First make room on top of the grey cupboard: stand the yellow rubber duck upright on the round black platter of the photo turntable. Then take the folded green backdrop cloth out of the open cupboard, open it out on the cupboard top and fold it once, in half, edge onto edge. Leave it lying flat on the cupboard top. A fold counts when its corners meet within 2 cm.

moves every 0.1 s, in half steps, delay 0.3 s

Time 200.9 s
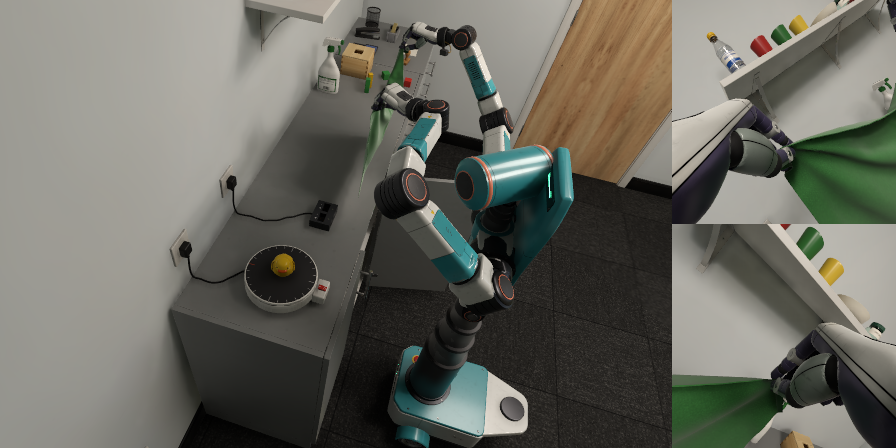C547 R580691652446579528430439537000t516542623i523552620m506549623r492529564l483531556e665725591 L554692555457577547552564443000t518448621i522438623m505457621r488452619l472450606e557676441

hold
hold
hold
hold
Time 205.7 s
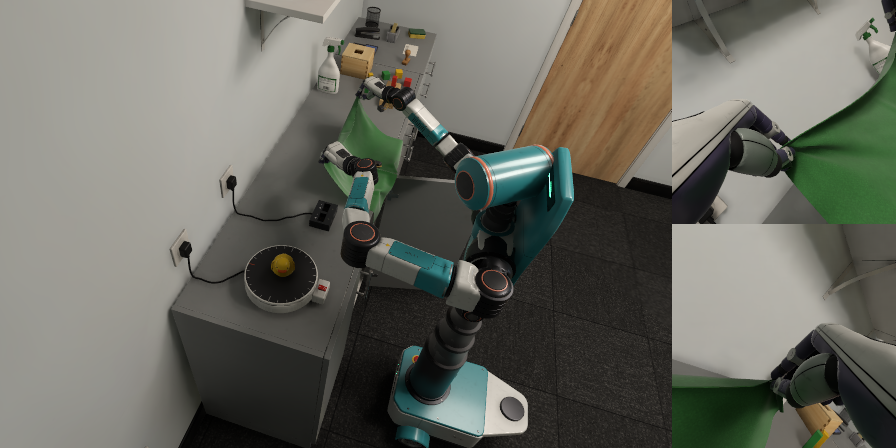C547 R549755669454576546445435553000t516542623i523552620m506549623r492529564l483531556e642764586 L519759567462580547551561439000t519448621i522438623m505457621r488452619l472450606e540731447

hold
hold
hold
Lt504465472
hold
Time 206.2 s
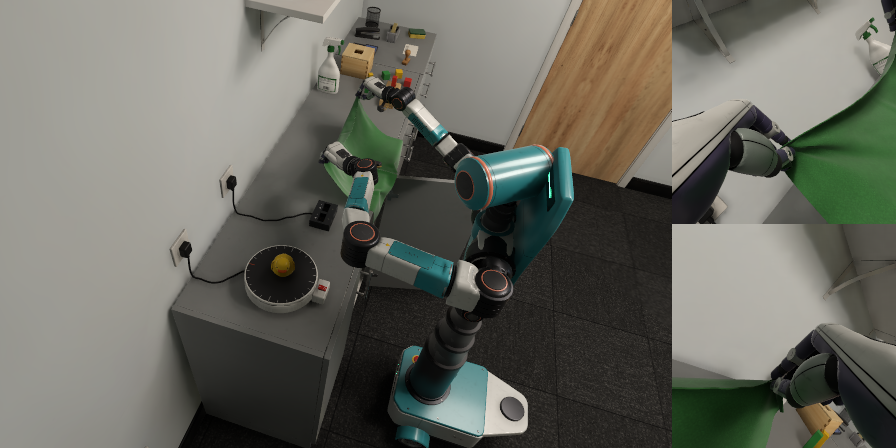C547 R548755669454576545445435553000t516542623i523552620m506549623r492529564l483531556e642764586 L519759567462579547551561439000t519448621i522438623m505457621r488452619l472450606e540731447

hold
Re510488506
Re528468515
Re536454518
Re532450517
Re527450514
Re523450513
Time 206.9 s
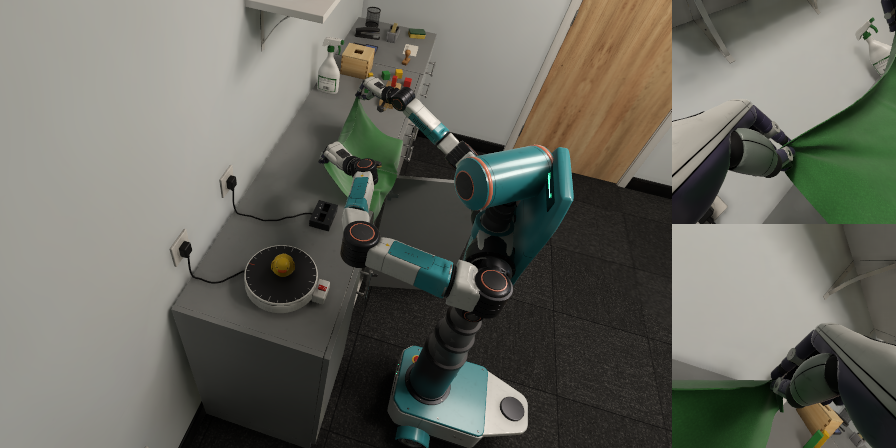C547 R548755669454576545445435553000t516542623i523552620m506549623r492529564l483531556e645761588 L519759567462579547551561439000t519448620i523437623m505457621r488452619l472450606e540731447

Re517454511
Re514458508
Re509468505
hold
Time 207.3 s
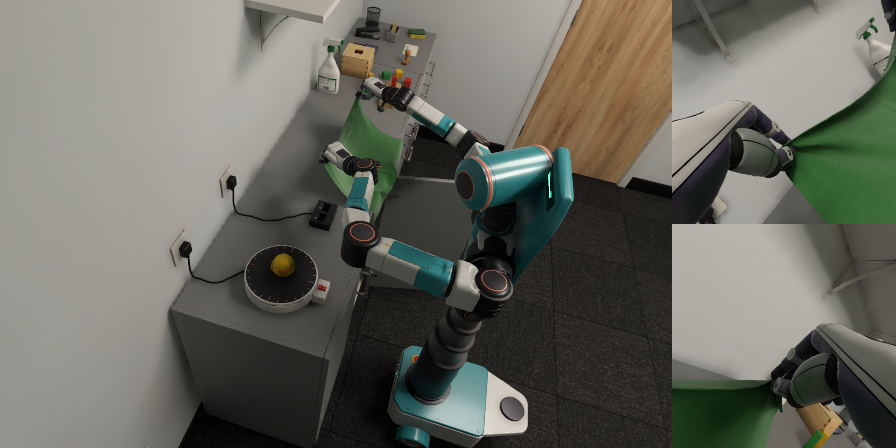C547 R548755669454576546445435553000t516542623i523552620m506549623r492529564l483531556e651750591 L519759567462580547551561439000t519447620i523437623m505457621r488452619l472450606e540731447

hold
hold
hold
hold
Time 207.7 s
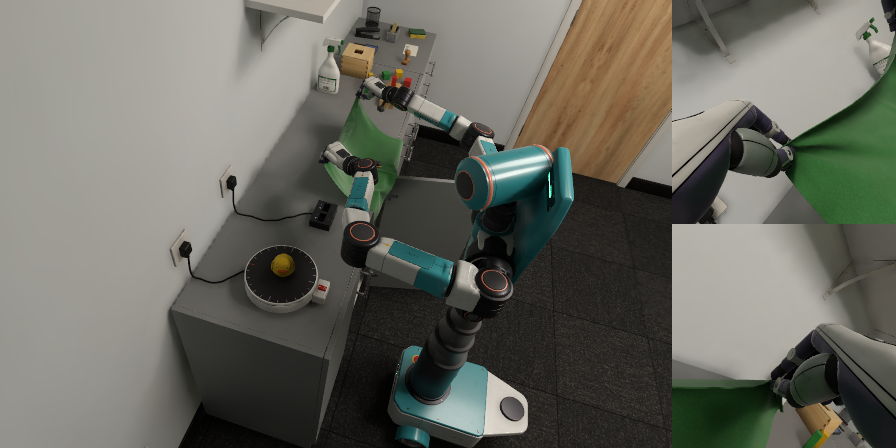C547 R548755669454576546446435553000t516542623i523552620m506548623r492529564l483531556e653743592 L519759567462579547551561439000t519447620i523437623m505458621r488452619l472450606e540731447

hold
L501496498
Re501502503 Le498502499
R502496501e501506503 Le496506500
Re501510503 Le496508500
Re499512502 Le496508500
Re499516502 Le496512500
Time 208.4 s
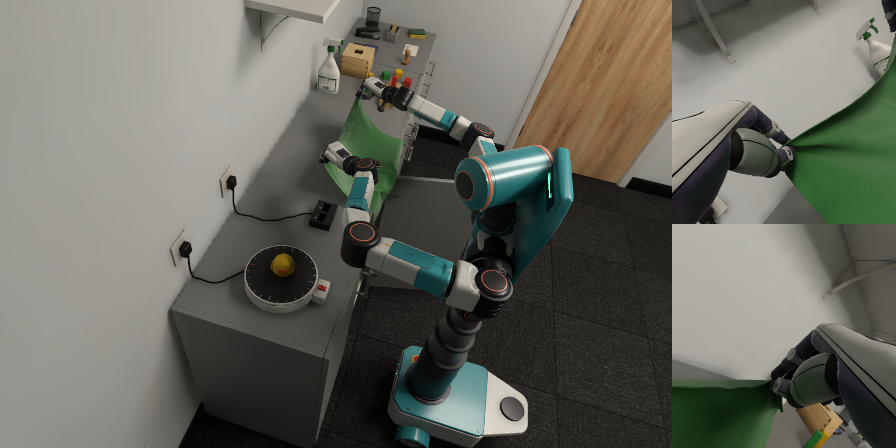C547 R548755669454576545446435553000t516542623i523552620m506548623r492529564l483531556e653744592 L519758567462579547551561439000t519447620i523437623m505458621r488452619l472450606e539731447

R501496498e499520504 L500496500e493512502
Re499522504 Le493514502
Re497524503 Le493516502
Re495526502 Le493514502
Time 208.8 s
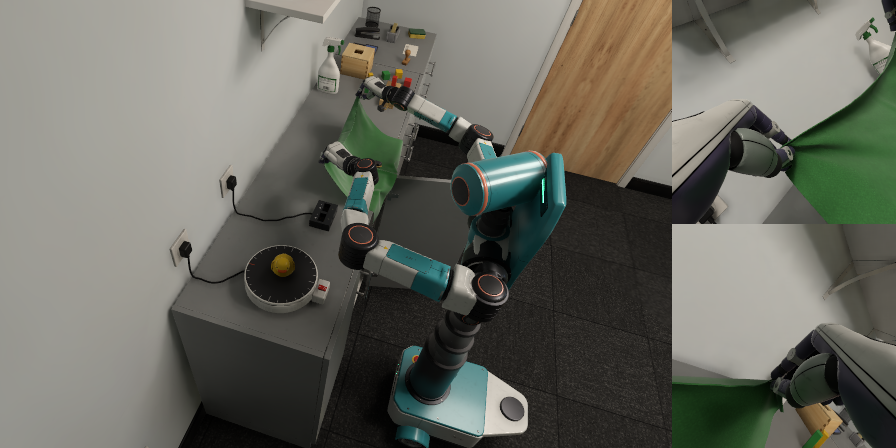C547 R549754669454576545445435553000t516542623i523552620m506548623r492529564l483531556e653746593 L519758567462579547551561439000t519447620i523437623m505458621r488452619l472450606e538733447

Re494526504 L503496499e493516502
Re492530503 Le493518502
Re492530503 Le493516502
Re490532503 Le493516502
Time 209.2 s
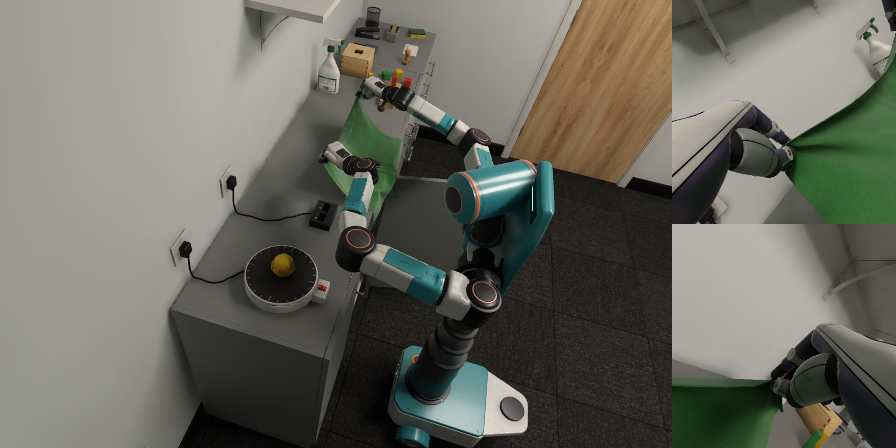C547 R549755669454576545445435553000t516542623i523552620m506548623r492529564l483531556e653752593 L519758567462579547551561439000t519447620i523437623m505458621r488452619l472450606e537736448

Re490532503 Le493518502
Re488532504 L500498500e495518502
Re488530504 Le495516502
R500500500e488530504 Le495516502
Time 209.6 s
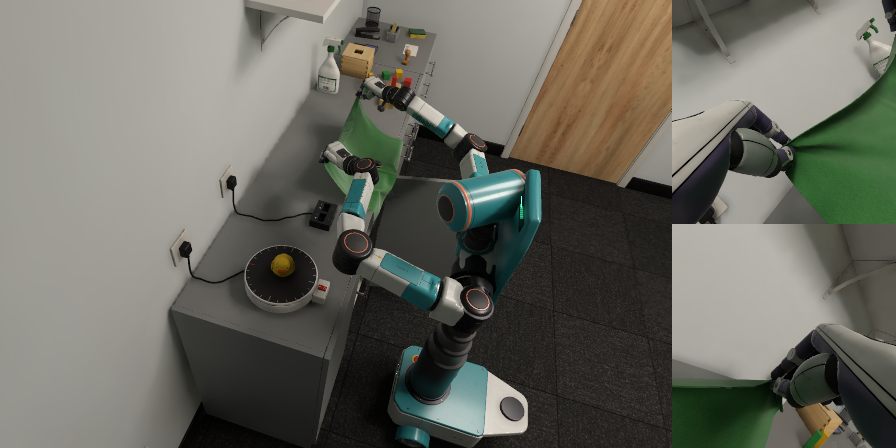C547 R549754669454576545445435553000t516542623i523552620m506548623r492529564l483531556e651759594 L519758567462580547551561439000t519447620i523437623m505458621r488452619l472450606e535740448

Re486534503 L503500499e494518504
Re486530503 L500500500e495514502
Re490520503 L500500500e497510501
R501500498 Le498504499
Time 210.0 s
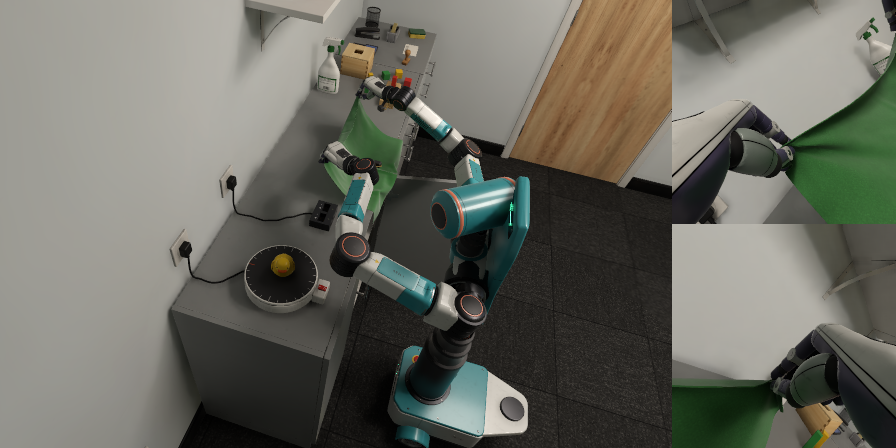C547 R549755669454576545445435553000t516542623i523552620m506548623r492529564l483531556e648766595 L519758567462579547551561439000t519447620i523437623m505458621r488452619l472450606e534744448

hold
hold
hold
hold
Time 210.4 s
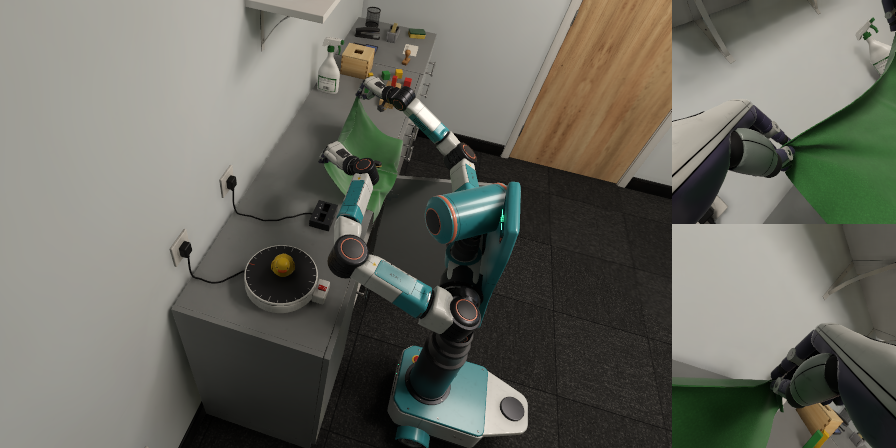C547 R548755669454576545445435553000t516542623i523552620m506548623r492529564l483531556e646771595 L519758567462579547551561439000t519447620i523437623m505458621r488452619l472450606e533746449

hold
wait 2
Le503488499
Le507466494
Le514448492
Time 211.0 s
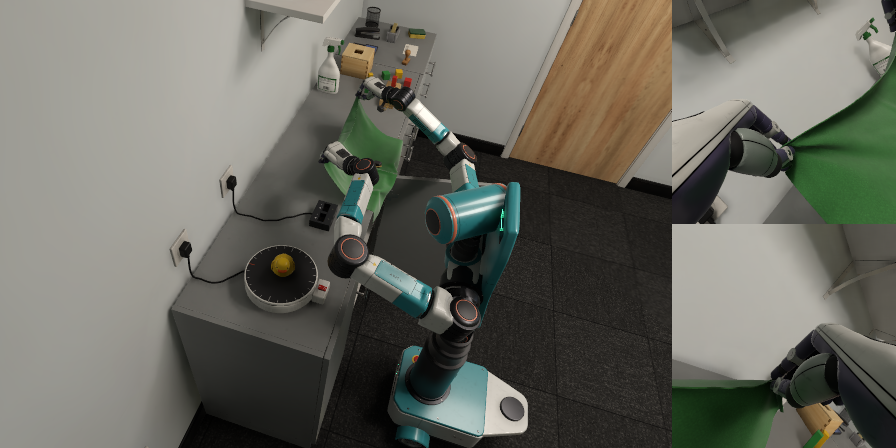C547 R548755669454576545445435553000t516542623i523552620m506548623r492529564l483531556e646771595 L519759567462579547551561439000t519447620i523437623m505458621r488452619l472450606e533746449

Le517444494
Le516456498
hold
hold
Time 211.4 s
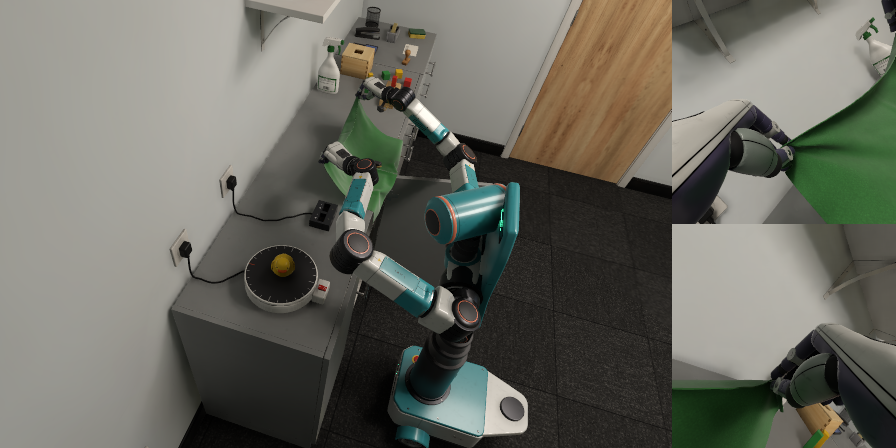C547 R548755669454576545445435553000t516542623i523552620m506548623r492529564l483531556e646771595 L519759568461579547551561439000t519447620i523437623m505458621r488452619l472450606e535740448

hold
hold
hold
hold
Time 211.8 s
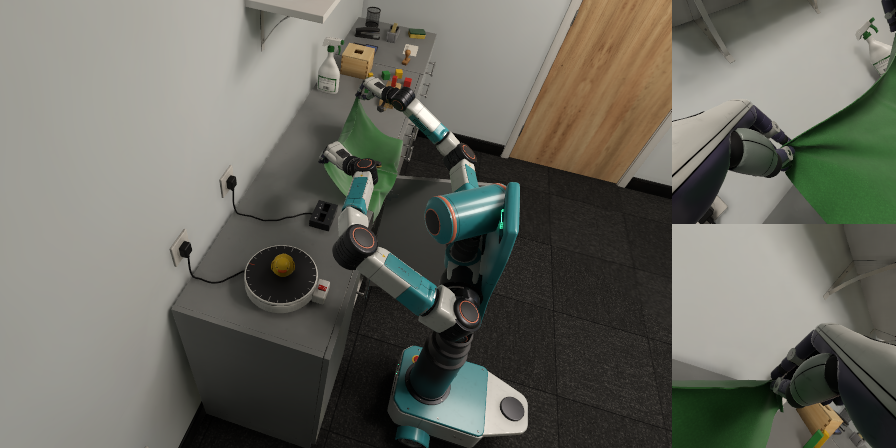C547 R548755669454576545445435553000t516542623i523552620m506548623r492529564l483531556e646771595 L519759568462580547551561439000t519447620i523437623m505458621r488452619l472450606e537734448

hold
Re506488500
Re510476502
R503496499
Re508486501
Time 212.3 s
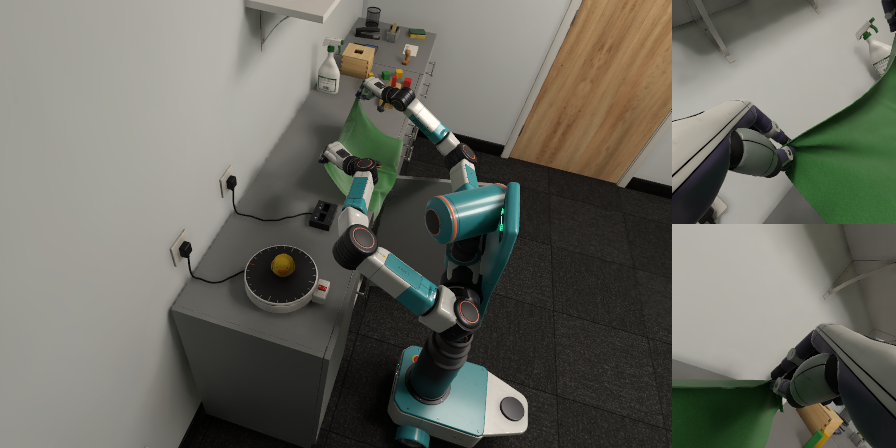C547 R548755669454576545445435553000t516542623i523552620m506548623r492529564l483531556e646771595 L519759568462580547551561439000t519447620i523437623m505458621r488452619l472450606e537734448

R500500500
Re506486500 Le502500501
hold
hold
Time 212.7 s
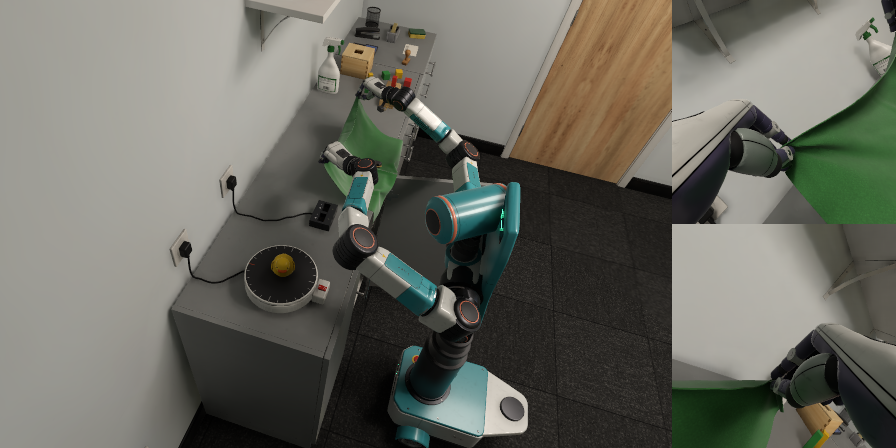C547 R548755669454576545445435553000t516542623i523552620m506548623r492529564l483531556e648767595 L519759568462580547551561439000t519447620i523437623m505458621r488452619l472450606e537734448

Re504492500 Le502500501
hold
hold
hold
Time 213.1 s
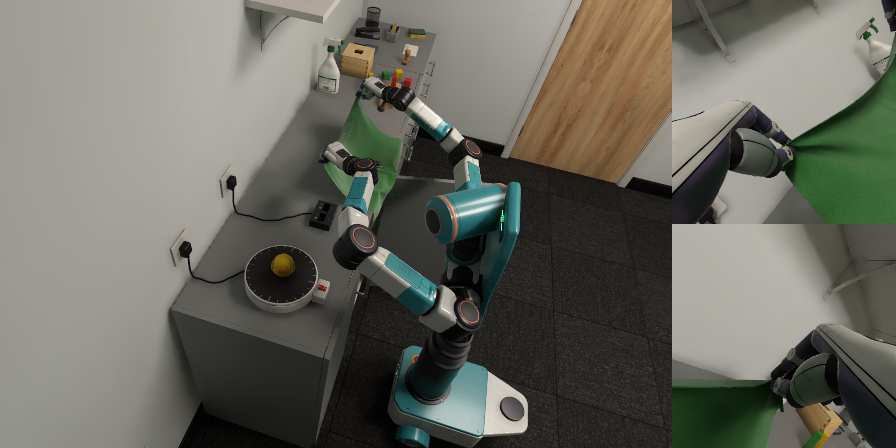C547 R548755669454576546445435553000t516542623i523552620m506548623r492529564l483531556e649765595 L519759567462579547551561439000t519447620i523437623m505458621r488452619l472450606e537734448

hold
hold
hold
hold
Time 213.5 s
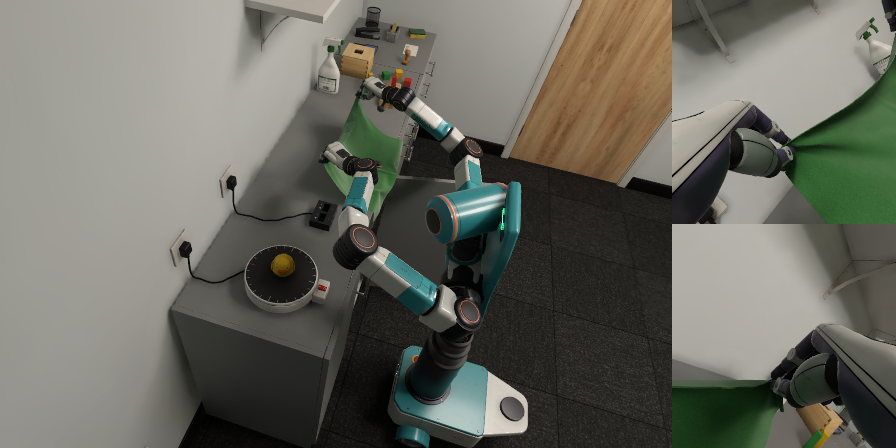C547 R548755669454576545445435553000t516542623i523552620m506548623r492529564l483531556e649764595 L519759568462580547551561439000t519447620i523437623m505458621r488452619l472450606e537734448

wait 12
R486510503500502500500 L487510501e492520499
R469524507498504499500 L473522504e485542505
R458534509498504499500 L459530508e486542508
R455536511500504500500 L458532509498500499500
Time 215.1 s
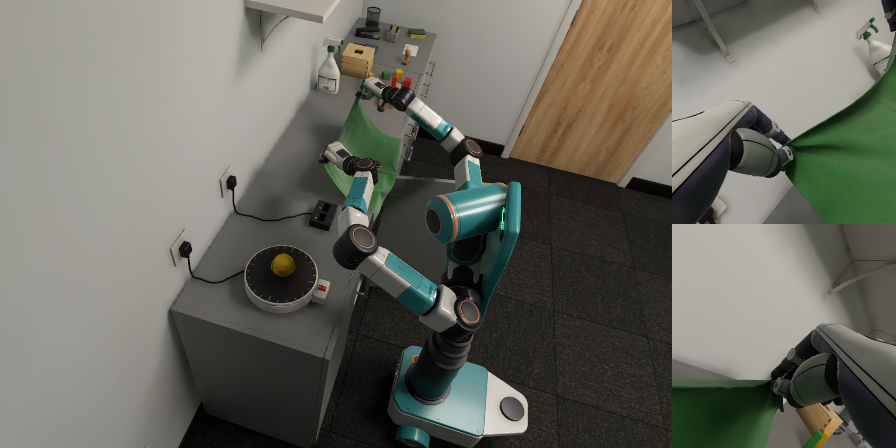C547 R548755669454576545445435553000t516542623i523552620m506548623r492529564l483531556e649764595 L519759568462580547551561439000t519447620i523437623m505458621r488452619l472450606e537734448

R455534511500506500500 L459532508
R453536510 L457532507e491546507
R451538509500504500500 L454534508e492548510
R453538510500506500500 L456534509500500500500e497536514
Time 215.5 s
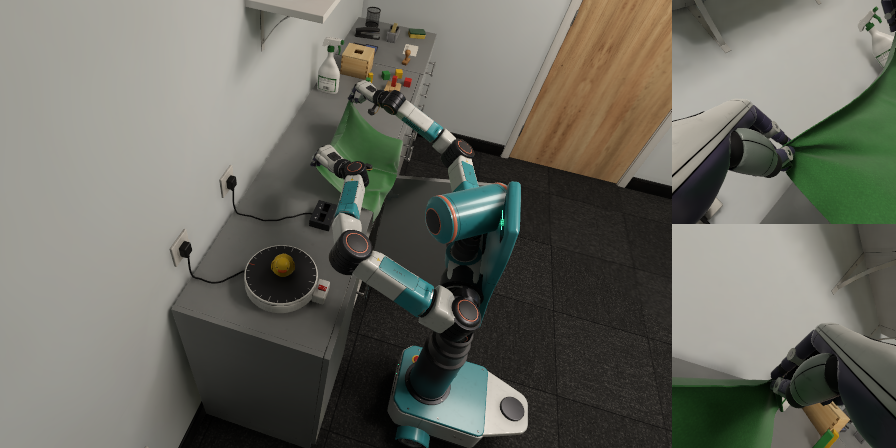C547 R540762671456577546447436555000t516542623i523552620m506548623r492529564l483531556e641767596 L511765569462580546551560438000t519447620i523437623m505458621r488452619l472450606e534742449

R453536510500506500500 L458532509
R453534510500504500500 L459530508501500498500
R453536510500504500500 L459532508499500497500
R455534511501506498500 L459532508
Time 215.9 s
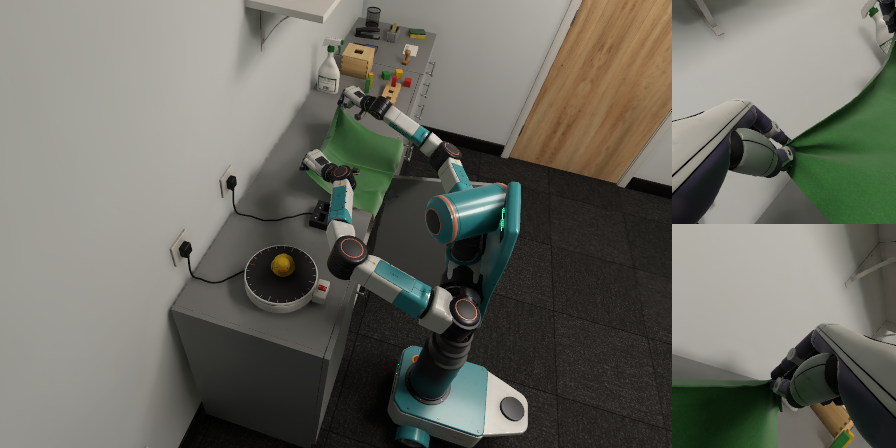C547 R529770674458577547449437558000t516542623i523552620m506548623r492529564l483531556e630771595 L501773571462580546551559438000t519447620i523437623m505458621r488452619l472450606e533751451

R465526508 L467524507
R477516504500502500500 L479516505
R490506503 L489506500
hold
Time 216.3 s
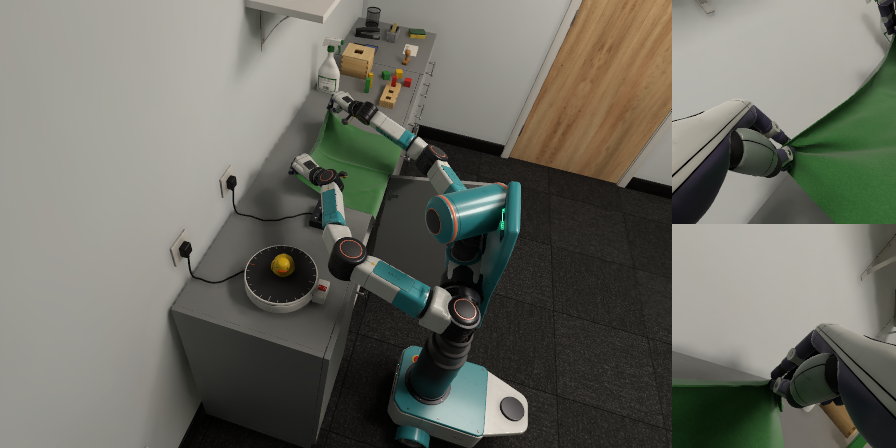C547 R519779676460578548450437560000t516542623i523552620m506548623r492529564l483531556e617774593 L491780573463581545552558437000t519447620i523437623m505458621r488452619l472450606e534756454

L501498498
hold
R502500501
hold
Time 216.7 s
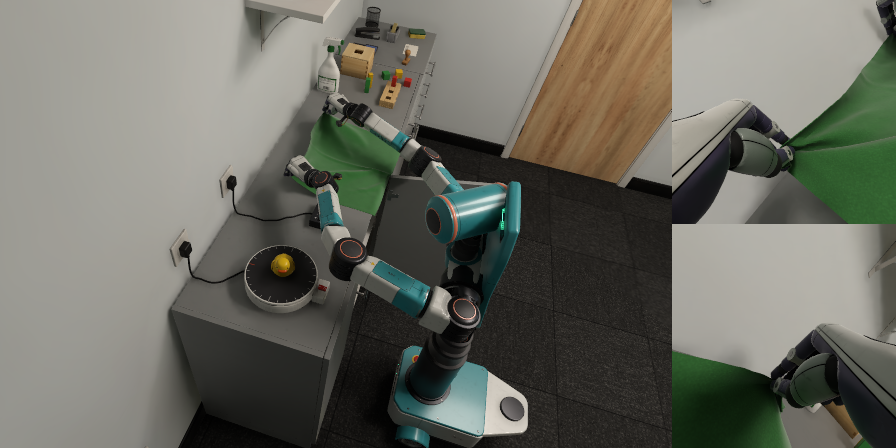C547 R516781677460578548451437560000t516542623i523552620m506548623r492529564l483531556e612774591 L488782574463581545552558437000t519447620i523437623m505458621r488452619l472450606e534758456

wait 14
R497500501 L498500499
R493502502 L493502502
R491504501 L491504501
R491504501 L493504502
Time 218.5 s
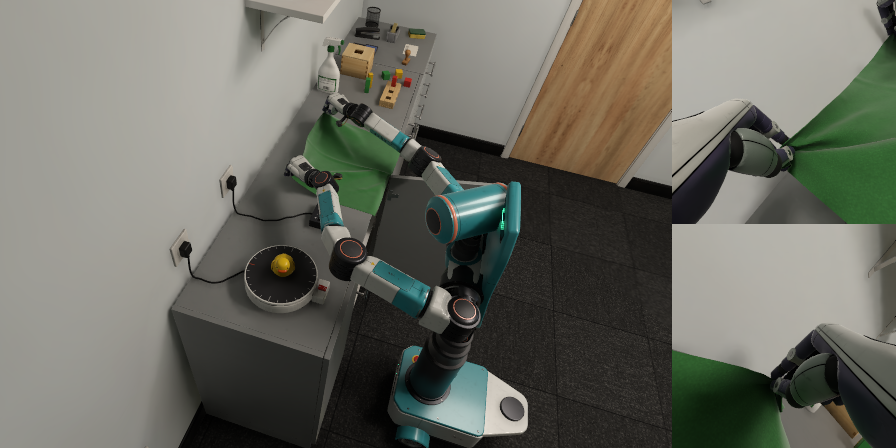C547 R516781677460578548451437560000t516542623i523552620m506548623r492529564l483531556e612774591 L488782574463581545552558437000t519447620i523437623m505458621r488452619l472450606e534758456

R493504502 L493504502
R491504501 L493504502
R490504503 L491502501
R491504501 L491502501e502510505
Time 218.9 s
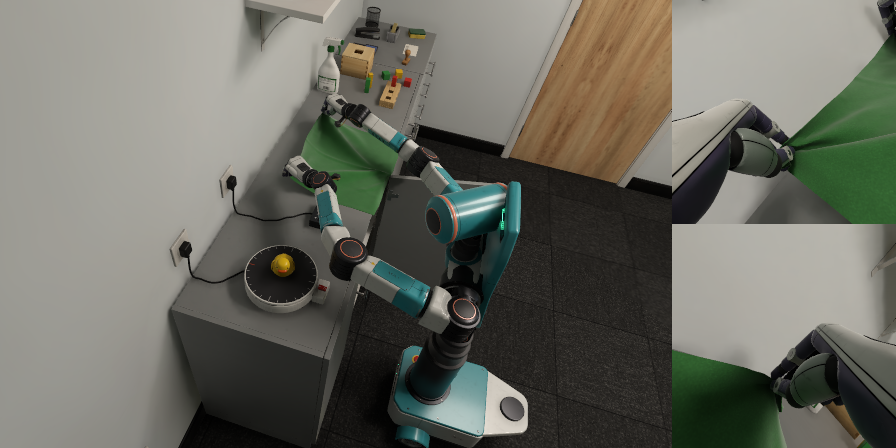C547 R514782678460578548451437560000t516542623i523552620m506548623r492529564l483531556e609774591 L487783574463581545552558437000t519447620i523437623m505458621r488452619l472450606e535759456

R493504502 L493502502e502514505
R493506502 L493504502
R491506501 L493504502
R490504503 L493504502
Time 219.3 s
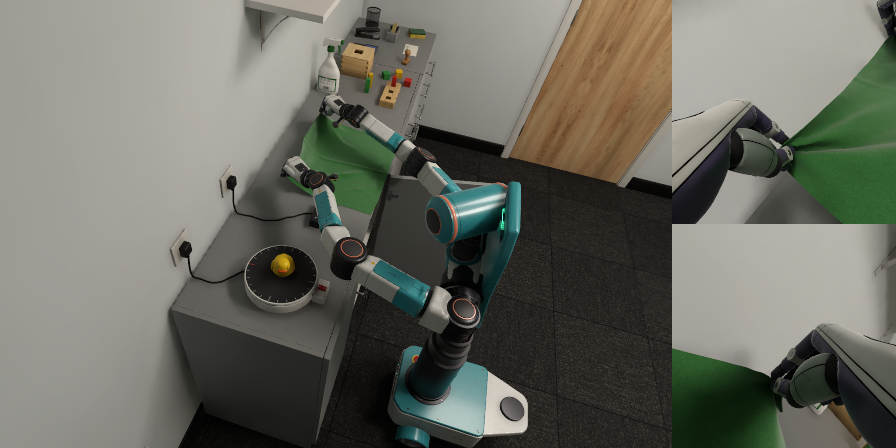C547 R512784678460578548451437560000t516542623i523552620m506548623r492529564l483531556e606774589 L485784575463581545552558437000t519447620i523437623m505458621r488452619l472450606e535760458

R492502503 L493502502
R493504502 L493502502
R493504502 L491502501
R491504501 L493504502
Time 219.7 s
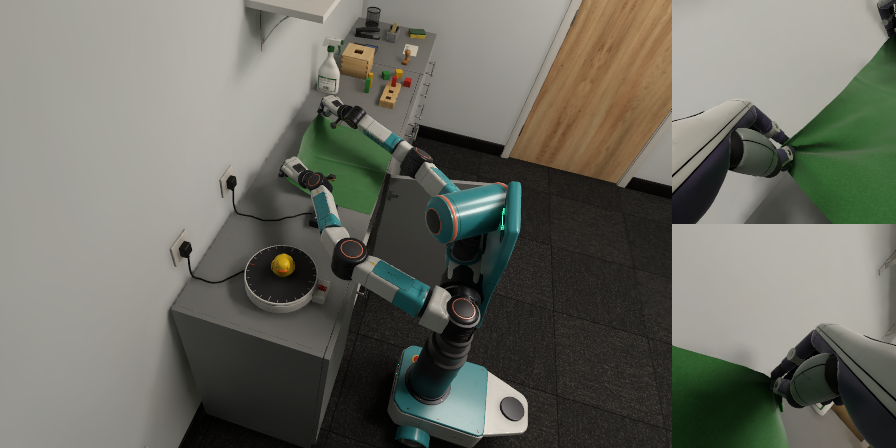C547 R510785679460578548451437560000t516542623i523552620m506548623r492529564l483531556e603773588 L483785575463581545552558437000t519447620i523437623m505458621r488452619l472450606e536762459

R491504501 L491504501
R492504503 L491504501
R493502502 L496502500
hold
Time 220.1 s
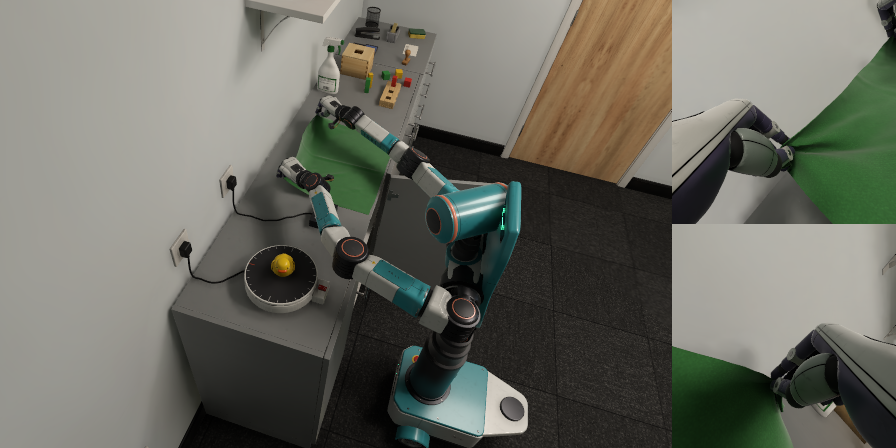C547 R508786679460578548451437560000t516542623i523552620m506548623r492529564l483531556e599773586 L481786576463581545552558437000t519447620i523437623m505458621r488452619l472450606e537762460

hold
hold
hold
hold
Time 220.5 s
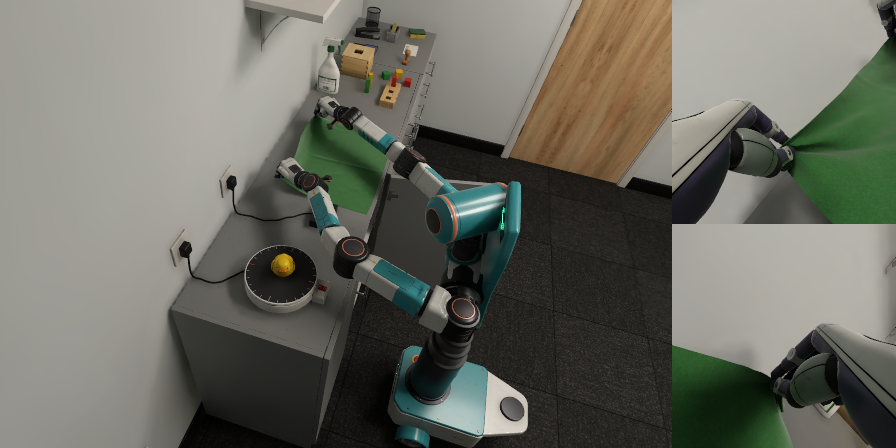C547 R507787680460578548451437560000t516542623i523552620m506549623r492529564l483531556e596772585 L480787576463581545552558437000t519447620i523437623m505458621r488452619l472450606e537763461

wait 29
R498508499502500501500 L495508502
R496516500 L489518502497500501500
R494520500501500503500 L486524503
R494518500 L486520503
R496518500502500501500 L488520504
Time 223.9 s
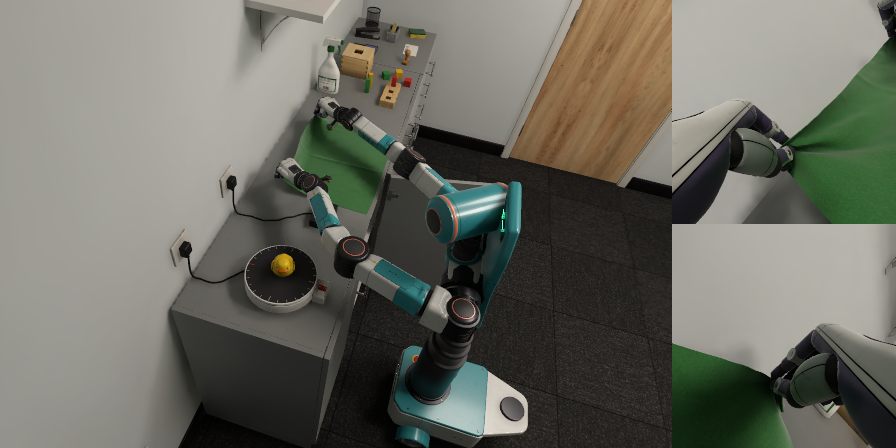C547 R506789680460577549451437560000t516542623i523552620m506548623r492529564l483531556e596772585 L479789576463581545552558437000t519447620i523437623m505458621r488452619l472450606e538763462

R494514498 L489518502
R498508499502502501500 L493510502
hold
hold
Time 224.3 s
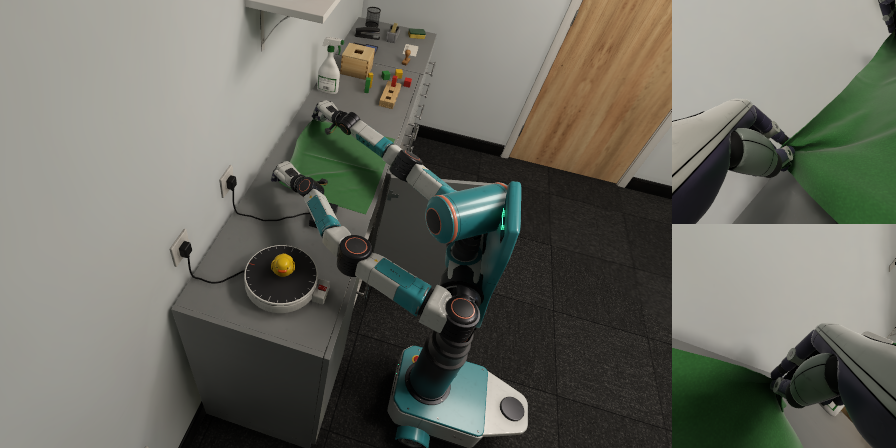C547 R505793680459577550451436559000t516542623i523552620m506548623r492529564l483531556e592773583 L476794577463582544552558437000t519447620i523437623m505458621r488452619l472450606e540766465

L501500498
hold
hold
hold
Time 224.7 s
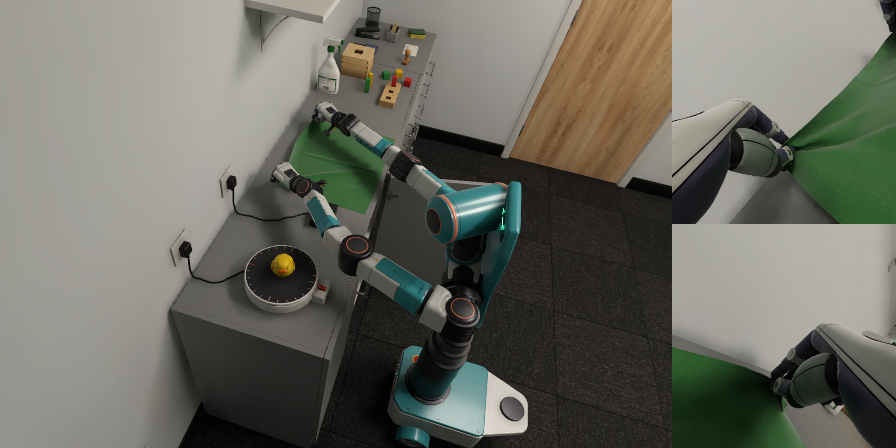C547 R505794680459576550452435559000t516542623i523552620m506548623r492529564l483531556e592773582 L475795577463582544551558437000t519447620i523437623m505458621r488452619l472450606e541767467

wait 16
Rt506542471i495482491m497479486 Lt503469476i497527490m501506496r500499501l500499500
Rt503524486i498494498m499493494r499500503l501499504 Lt500487490i498518495m500494500r499491502l498492502
Rt500496497i501511502m500513499r499502510l500501507 Lt496516501i498500499m499477503r499481501l500486502
Rt499480499i501516502m501520500r499501508l499501509 Lt496529503i498491500m499472503r500480500l500480501
Rt498477500i500517502m501522500l499501507 Lt496531502i499488500m500477502
Rt499483501i499513501m500514500r500501503 Lt498520501m500488500r501492499l501491500
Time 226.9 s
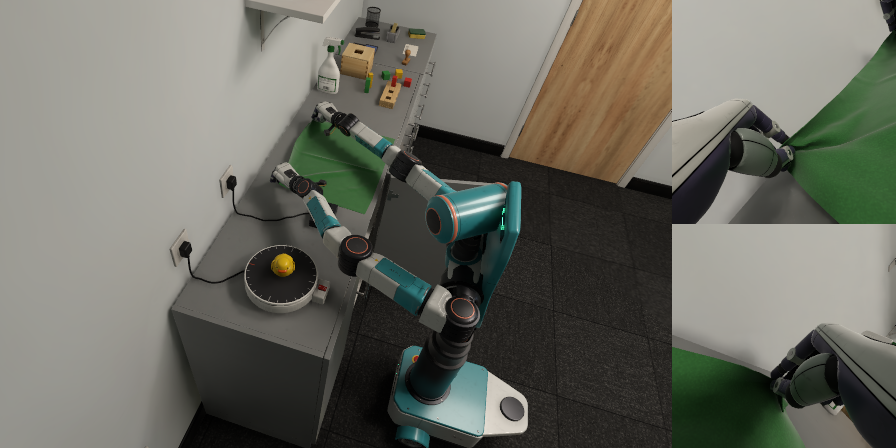C547 R505794680459576550452435559000t516542623i524552620m506549623r492529565l483531557e592773582 L475795577463582544551558437000t519447620i523436623m504458620r488451620l472449606e541767467

Rt500495500i499506500m499505500r500501503 Lt499507500i500497500l501495499
Rr500501503l500501502 Lt501500500m500499500
Rt500501500l500501504 Lt500499500i500501500
Lt500499500
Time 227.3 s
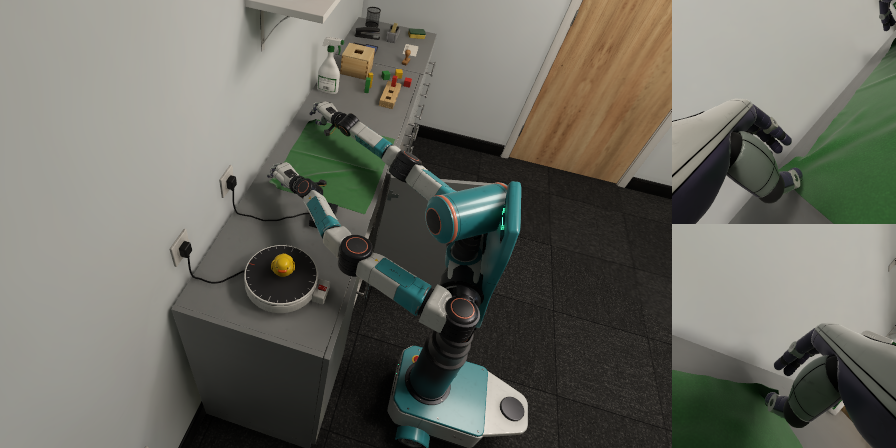C547 R505794680459576550452435559034t515522622i524571623m507572623r491530575l482531566e592773582 L475795577463582544551558437034t515478622i521427623m504429623r487429620l472428608e541767467

hold
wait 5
R503492499 L503492499
R507476494 L510476497
R514462492 L515462495
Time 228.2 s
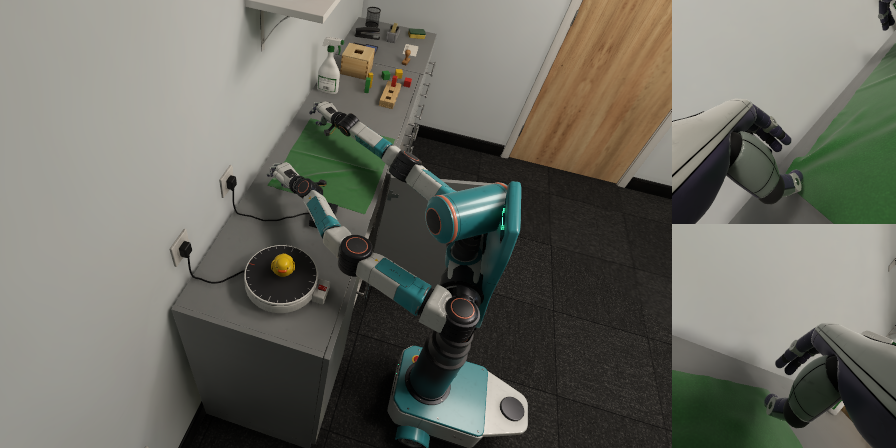C547 R505794680459576550452435559035t515522622i523573623m506573623r491531578l482532570e592773582 L475795577463582544551558437035t515478622i521428623m504428623r488427620l472425608e541767467

R517456489 L517456494
R520458488498498499500 L520456493
R524460488 L525458490499500497500e487466478
R538458485495496496500e559488525 L537458488497500497500
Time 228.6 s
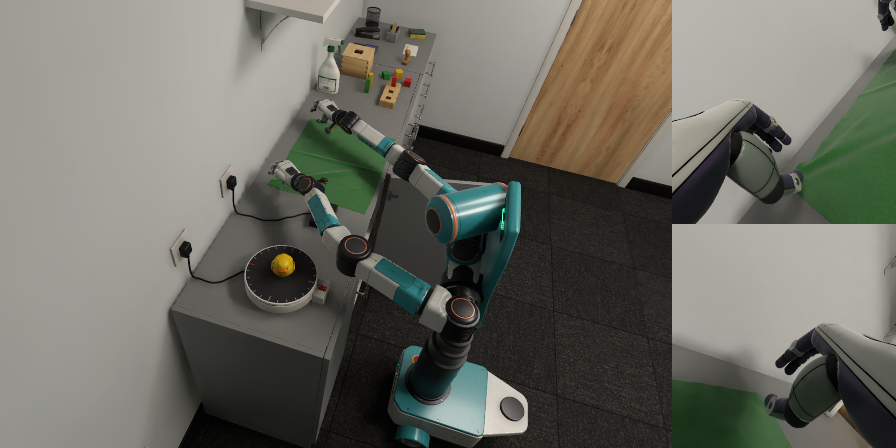C547 R505790679459576551452435559035t515522622i523573623m506573623r491531578l482532570e597774585 L476791577463582544551558437035t515478622i521427623m504428623r488427620l472425608e539765464

R557458479492494493500e578482530 L553456484495500496500
R573456477490492492500 L566454478495500496500
R580458475488492491500 L571456476494500493500
R580460475487492489500 L571458476494500493500
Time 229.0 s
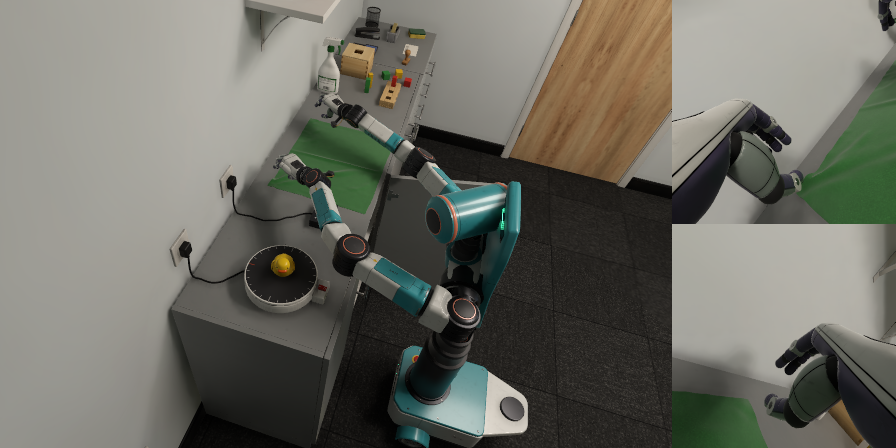C547 R512780676460578549450437560035t515522622i523573623m506573623r491531578l482532570e608773590 L483781575464582543552557436035t515478622i521427623m504428623r488427620l472425608e537758459

R578462474487492489500 L571458478494500493500e498458478
R568464479490492492500 L561464481493502495500e501460485
R549474484491494495500 L544474487495502496500e502472488
R527486491495496496500 L523486492497500497500e502484494
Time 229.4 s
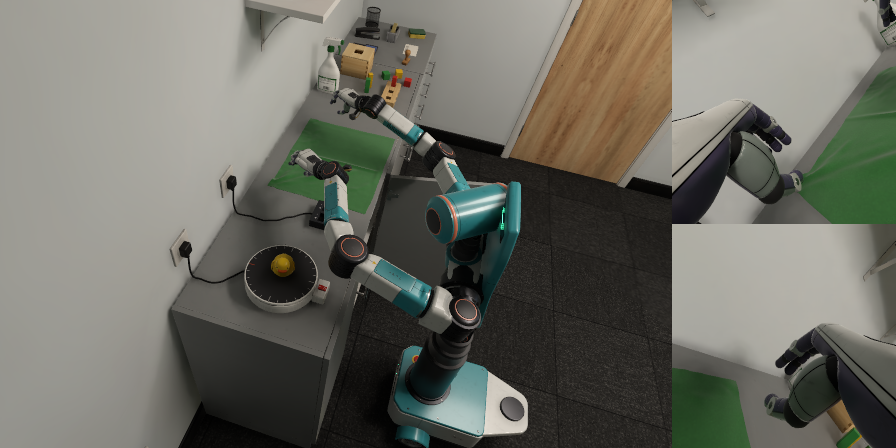C547 R528771671463584540443445561035t515522622i523573623m506573623r491531578l482532570e627769595 L498772570467585540555552434035t515478622i521427623m504428623r488427620l472425608e534750452

L508494495e501494498
R503498499
hold
hold
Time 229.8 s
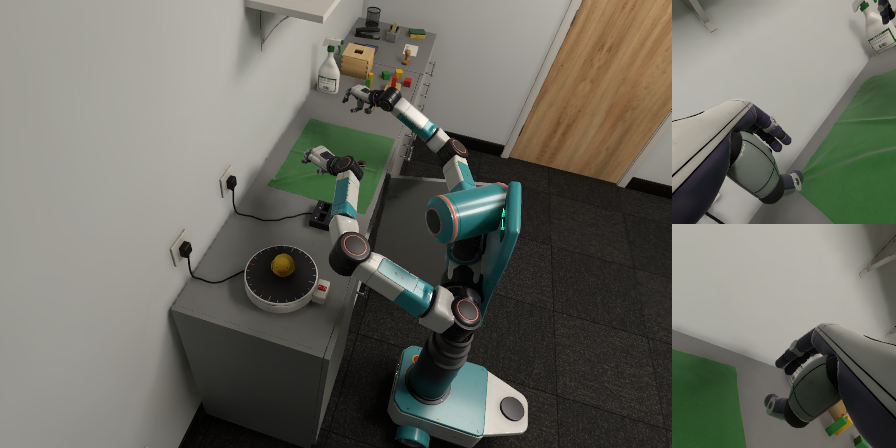C547 R540766667466587534438451562035t515522622i523573623m506573623r491531578l482532570e637766596 L508766566469587537556548433035t515478622i521427623m504428623r488427620l472425608e534744449

hold
R514504497494508498500 L516506498496508499500t500501500i500499500m500499500r500499500l500499500
R530512494491518496500t500496500i500504500m500504500 L530512494491516496500t500504500i500496500m500495500r500495500l500496499
R544516491486524497500t500493500i500507500m500507500 L542516491486522497500t500507500i500493500m500492500r500492500l500493499
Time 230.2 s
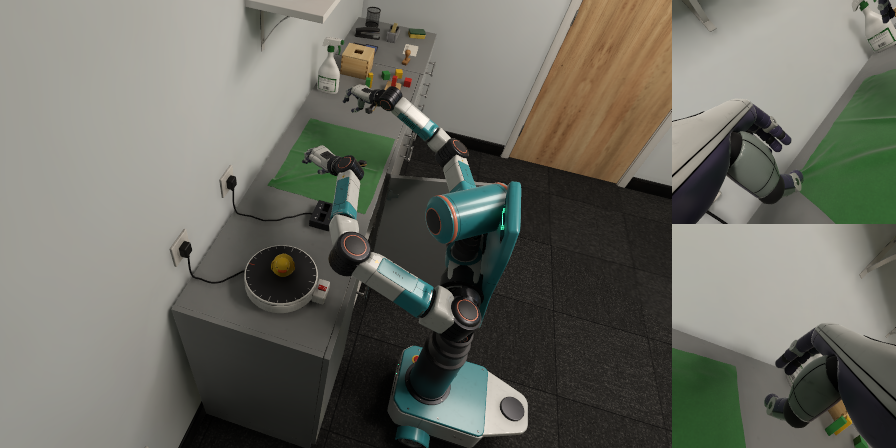C547 R540766667466588534438452562035t515522622i523573623m506573623r491531578l482532570e637766596 L508766566469588537556548432035t515478622i521427623m504428623r488427620l472425608e534744449

R551520490484528496500 L551520490484526496500m500494500r500494500
R554524488485530494500t500496500m500504500 L553522490484526496500
R554522488483530494500 L553522490484526496500
R556522489483530494500 L555522491482528495500e500498496
